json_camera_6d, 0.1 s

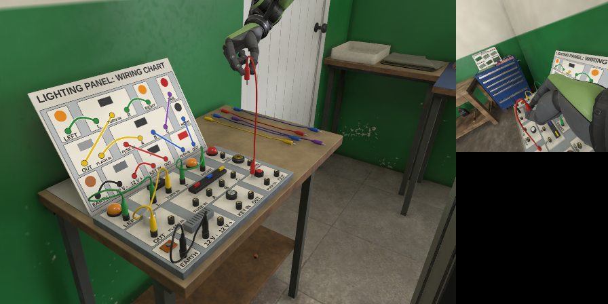R 44 -191 822, 21 90 -38, -97 13 -21, 0, tips 15 37 124, 16 59 126, 7 45 63, -10 43 55. Camera 1332, 1 -88 -47
{"arm": {"position": [0.044, -0.191, 0.822], "rotation": [0.144, -0.412, -0.900, -0.968, 0.131, -0.215], "gripper": 0.000, "thumb": [0.015, 0.037, 0.124], "index": [0.016, 0.059, 0.126], "middle": [0.007, 0.045, 0.063], "ring": [-0.010, 0.043, 0.055]}}

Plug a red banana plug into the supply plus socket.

{"arm": {"position": [0.048, -0.186, 0.827], "rotation": [0.120, -0.404, -0.907, -0.974, 0.128, -0.187], "gripper": 0.000, "thumb": [0.017, 0.051, 0.119], "index": [0.018, 0.046, 0.121], "middle": [0.007, 0.045, 0.063], "ring": [-0.010, 0.042, 0.056]}}
